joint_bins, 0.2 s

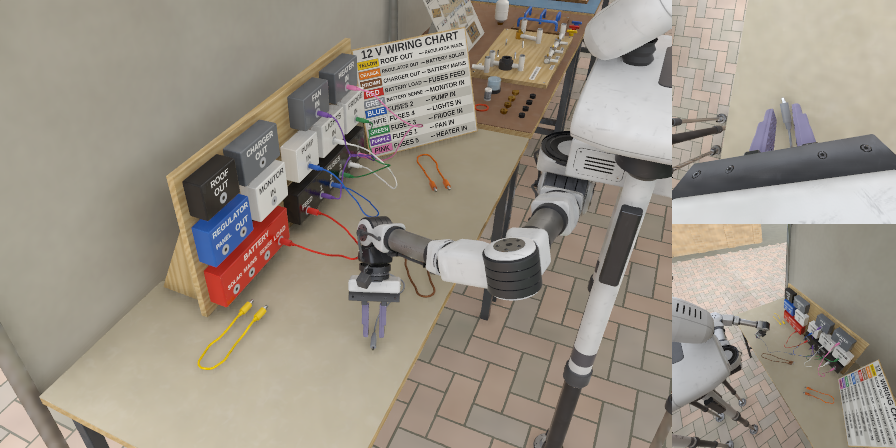R joints -91 100 106 121 108 95 37, 540 330 36, -19 47 -86, 93 37 0, 24. Torso joints 662. Base. Camera 145 1166 1051, 39 -69 -61, -88 -46 -4

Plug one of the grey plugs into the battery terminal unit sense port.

129 127 130 127 129 127 126 55 128 128 128 128
